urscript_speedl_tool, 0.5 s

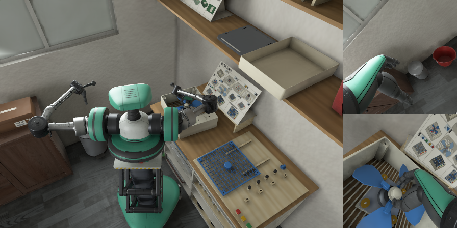R 112 1384 1357, -2 100 0, 89 2 45, 41, tips 16 19 125, 24 75 125, 7 75 126, -10 40 64, -22 40 57. L -612 1176 1213, 0 100 0, 42 0 -91, 96, tips 15 12 123, 21 -106 124, 4 -106 125, -13 -107 122, -28 -104 102. Base. Camera 2271, 0 74 67, 100 1 0

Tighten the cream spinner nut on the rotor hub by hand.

speedl(in_tool([0.000, -0.002, -0.001, -0.02, 0.00, -1.36]), a=5) # right
rq_move(152) # right
set_thumb([0.000, 0.000, 0.000]) # right
set_index([0.000, 0.000, 0.000]) # right
set_middle([0.000, 0.000, 0.000]) # right
set_ring([0.000, -0.002, 0.004]) # right
set_little([0.001, -0.003, 0.004]) # right
speedl(in_tool([0.000, 0.000, 0.000, 0.00, 0.00, 0.00]), a=5) # left
rq_move(0) # left
set_thumb([0.000, 0.000, 0.000]) # left
set_index([0.000, 0.000, 0.000]) # left
set_middle([0.000, 0.000, 0.000]) # left
set_ring([0.000, 0.000, 0.000]) # left
set_little([0.000, 0.000, 0.000]) # left
set_base([0.000, 0.000, 0.000])
